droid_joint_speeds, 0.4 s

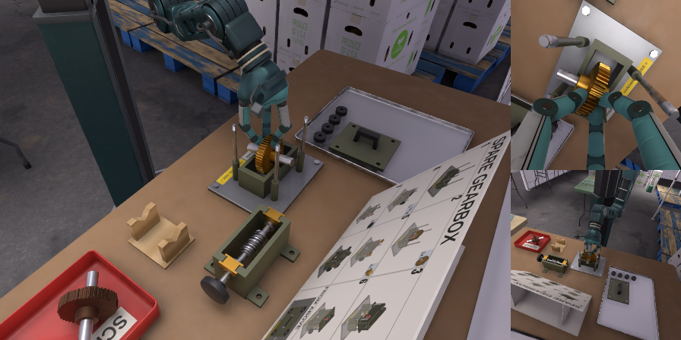R joints 69 3 111 16 -71 159, 252 -351 114, 6 -6 -100, -67 73 -9, 13, tips 0 -21 157, 10 6 154, -10 6 155. Torso joints 730. Base. Camera 120 -893 571, 14 69 -70, 98 -19 1

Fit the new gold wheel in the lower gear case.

[0.00, 0.00, 0.06, 0.00, -0.05, 0.01, 1.00, 0.000, 0.000, 0.000, 0.000, 0.000, 0.000, 0.000, 0.000, 0.000, 0.000, 0.000, 0.000, 0.000]
